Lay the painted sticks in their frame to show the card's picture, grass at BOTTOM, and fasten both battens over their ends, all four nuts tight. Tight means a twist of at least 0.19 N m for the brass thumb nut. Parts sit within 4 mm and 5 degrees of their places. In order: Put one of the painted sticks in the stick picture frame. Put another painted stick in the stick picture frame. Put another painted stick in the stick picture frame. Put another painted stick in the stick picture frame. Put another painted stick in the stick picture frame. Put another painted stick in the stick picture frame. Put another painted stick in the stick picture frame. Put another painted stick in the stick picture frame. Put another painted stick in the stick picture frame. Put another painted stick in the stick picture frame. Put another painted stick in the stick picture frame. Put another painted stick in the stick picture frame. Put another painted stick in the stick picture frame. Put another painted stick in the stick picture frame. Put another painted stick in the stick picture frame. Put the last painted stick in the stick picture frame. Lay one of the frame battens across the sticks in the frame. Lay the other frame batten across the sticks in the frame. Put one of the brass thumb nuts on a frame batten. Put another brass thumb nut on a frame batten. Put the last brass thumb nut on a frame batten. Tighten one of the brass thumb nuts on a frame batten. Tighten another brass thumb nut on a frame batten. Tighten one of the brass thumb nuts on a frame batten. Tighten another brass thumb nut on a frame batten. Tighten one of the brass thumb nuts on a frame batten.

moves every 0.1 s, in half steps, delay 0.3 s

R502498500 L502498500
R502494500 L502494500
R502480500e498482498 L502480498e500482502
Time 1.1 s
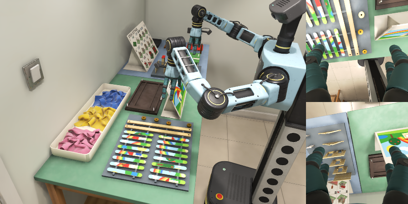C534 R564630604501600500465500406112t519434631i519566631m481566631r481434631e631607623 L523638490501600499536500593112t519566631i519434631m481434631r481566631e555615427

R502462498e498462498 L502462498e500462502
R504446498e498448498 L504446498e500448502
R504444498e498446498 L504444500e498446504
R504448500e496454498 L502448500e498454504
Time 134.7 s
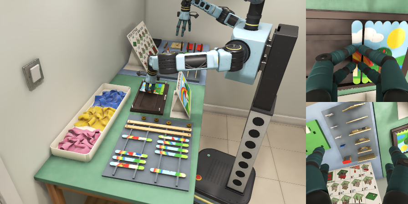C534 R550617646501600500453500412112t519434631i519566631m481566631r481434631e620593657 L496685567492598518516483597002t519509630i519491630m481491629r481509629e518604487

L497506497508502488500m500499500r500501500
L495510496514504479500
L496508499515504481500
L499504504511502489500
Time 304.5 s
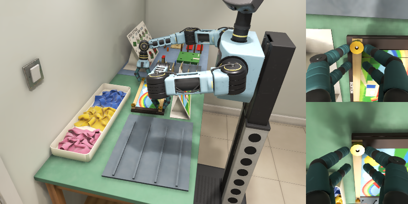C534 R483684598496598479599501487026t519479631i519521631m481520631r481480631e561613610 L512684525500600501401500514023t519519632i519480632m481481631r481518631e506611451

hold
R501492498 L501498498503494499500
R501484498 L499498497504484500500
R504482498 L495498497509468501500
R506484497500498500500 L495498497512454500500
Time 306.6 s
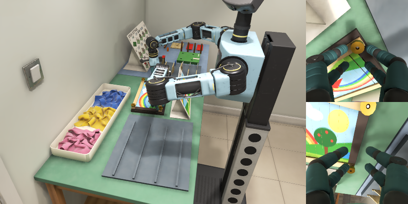C534 R507677601513599503480500598031t519477631i519524631m481523631r481477631e572606618 L509683523494600506431500427031t519523631i519476631m481477631r481523631e507614445

R549506503496376500500
R540506502496384500500
R530504501497410501500
R521502500497438501500
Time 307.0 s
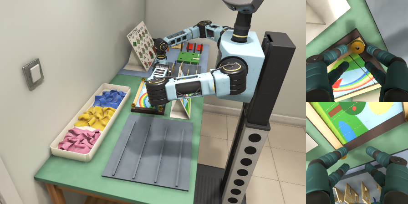C534 R516678602505600509415500552031t519477631i519524631m481523631r481477631e583605623 L509683523494600506431500427031t519523631i519476631m481477631r481523631e507614445

R513500498498468499500
hold
hold
hold
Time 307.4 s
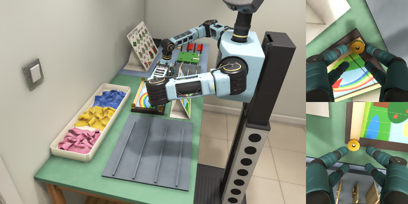C534 R522679603499600508400499495031t519477631i519524631m481523631r481477631e592604624 L509683523494600506431500427031t519523631i519476631m481477631r481523631e507614445

R502506497 L503500495
R505514496 L504500493t500496500i500505500m500504500r500495500
R505522496e489498498
R502522497e489500498 L503500495502504501500t500496500m500504500r500495500
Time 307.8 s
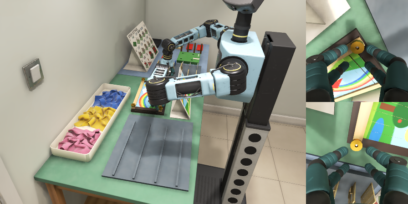C534 R523679603499600507401500489031t519477631i519524631m481523631r481477631e592604625 L509683523494600506431500427031t519523631i519476631m481477631r481523631e507614445

R501516498 L504500500502526501500t500496500i500504500m500504500r500497500
R501510498t500505500i500494500m500495500r500504500 L508500502500552500500t500495499i500509498m500508498r500491497
L513498505500586500500t500488496i500519493m500519493r500481492
R502500497500504500500t500505500m500495500r500504500 L518498506500612500500t500484493i500525488m500524489r500475488
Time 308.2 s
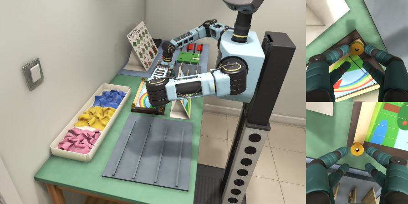C534 R523683603499600507401500489031t519477631i519524631m481523631r481477631e591604624 L509684522494600507430501429023t519519631i519480631m481480631r481519631e507614444

R506498497500524500500t500501500i500498500m500499500r500501500 L520498502500626500500t500487495i500520491m500515493r500485493e497482505
R509498496500552500500t500504498i500493497m500494498r500506498 L522498499500630500500t500489496i500517493m500506498r500494498
R515498495500586500500t500509497i500486495m500487496r500512496 L522498494502632501500t500491498i500513496m500502500r500498500
R518500492500612500500t500511496i500482493m500484494r500516494 L522498490502632501500t500493498i500511497m500500501r500500501
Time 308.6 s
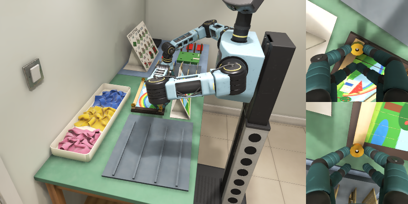C534 R523684603500600507400500491022t519481631i519519632m481519631r481480631e591604624 L511684524498600509403500477017t519517630i519483630m481494627r481505626e506613445

R519498490500626500500t500511496 L520498486500632500500t500494498i500508497m500498501r500502501
R517498487500630500500r500507498 L519498483499632502500t500495498i500506498m500497501r500503501
R514498483500632500500t500509497i500486495m500499500r500501500 L515500481500632500500t500496499i500504499m500495502r500505502
R511498481501632498500t500507498i500488496m500502501r500498501 L512500479500632500500t499497499i500502499m500495502r500505502
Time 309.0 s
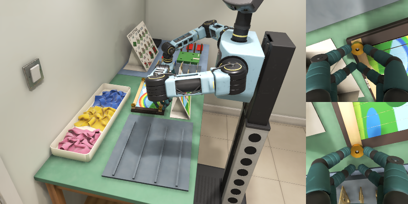C534 R526684602504600506411500545019t518483631i519518631m481507627r481492627e591605624 L514684523505600508417500556018t519518631i519483631m481492628r481506627e506610445

R507498479500632500500t500506499i500490497m500503502r500497502 L506500478500630500500
R504498477500632500500t500505499i500491497m500504501r500496502 L501500478500630500500
R500498477500632500500t500505499i500492498e496498500 L497500477500632500500t500495499i500504499
R497498477500632500500t500504499i500493498m500504501r500496501 L493498480500632500500t500494499i500505499m500501500r500499500
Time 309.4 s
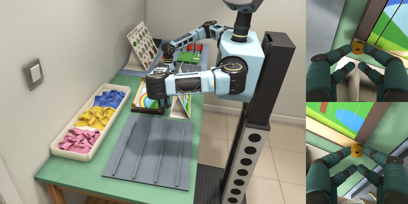C534 R528684599508600502473500596019t518483630i519518631m481507627r481492627e591606624 L516684520509600501486500599020t519519631i519483631m481488630r481511629e506608446

R491498479500630500500t500503499i500494498m500504501r500496501 L489498482500632500500i500506498m500502498r500498499
R489498482500630500500t500502499m500504501r500496501 L487498486499632502500m500502499
R487498486500632500500i500494498m500503501 L486500488499632502500t500497499i500505499m500500499r500501500
R485498489500632500500t500504499i500492498m500500501r500499500 L486500492500630500500i500504499m500497501r500502501
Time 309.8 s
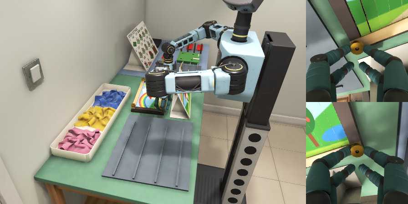C534 R527684595506600496553500585020t518483631i519519631m481511628r481488629e591606624 L515684517507600495563500577019t519518631i519482631m481487630r481511630e505606446

R483500493500632500500t500507498i500489497m500496499r500504499 L483500497500630500500t500499499i500504499r500503501e499482506
R483498497500632500500t500509498i500487496m500493498r500507498e497498501 L481500501500632500500i500503499m500497501r500503501e500482507
R484498500500632500500 L484498504500632500500m500497501e499482509
R484498504500630500500t500507498i500490497m500497499r500503499 L484498507500628500500t500498500i500506498m500501500r500499500
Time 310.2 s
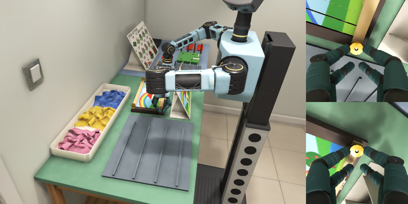C534 R524684593501600492598500518020t519482631i519518631m481514630r481485630e592606624 L513684516500600491600500506020t519517631i519481631m481487629r481511629e505604447

R486498508500630500500t500506498i500492498m500502501r500498501 L489498507500612500500t500495499i500510497m500504499r500496499
R489498512500632500500t500505498i500495498m500505501r500495501 L492498507500588500500t500494499i500511497m500507498r500494498
R492498514500632500500t500504499i500496499m500506502r500494502 L496500502500552500500i500510497m500505498
R494498515502628501500t500503499i500497499m500506502r500494502 L500500500500524500500t500497499i500506498m500501499r500499499
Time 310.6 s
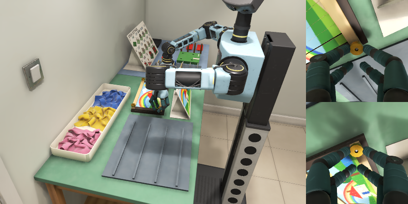C534 R520684594496600494580500440019t519482631i519517631m481508628r481491628e592606624 L510684517494600494573500431020t519518631i519481631m481485630r481513630e505601449

R497498512502612501500m500503501r500497501 Lt500499500i500502500m500498501r500502501
R501498510502588501500t500505499i500495498m500501500r500499500e496496500 L502498497502496501500t500501500i500499500m500496501r500504501
R501500505500554500500t500506498i500494498m500498499r500502499 L505498496502474501500t500504500i500497500m500494501r500506501
Rt500505498i500495498 L507500492500446500500t500506500i500495500m500493501r500507501
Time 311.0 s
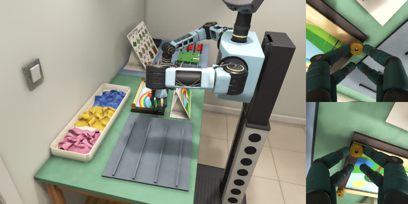C534 R519684598493600499511500401021t518481631i519518631m481514630r481485630e592607624 L509684518492600496548500412019t519517631i519481631m481490628r481509628e505600449

Rt500501500i500498500m500499500r500501500 L510500490500414500500t500506499i500494499m500491501r500510501
R502498497500496500500t500498500i500501500m500502500r500498500 L512500486500388500500t500503500i500497500m500492501r500509501
R501498494500474500500t500496500i500504500m500505501r500495501 L516498488500374500500m500494501r500507501
R502498489500446500500t500495500i500505500m500507501r500493501 L518498489500370500500i500501500
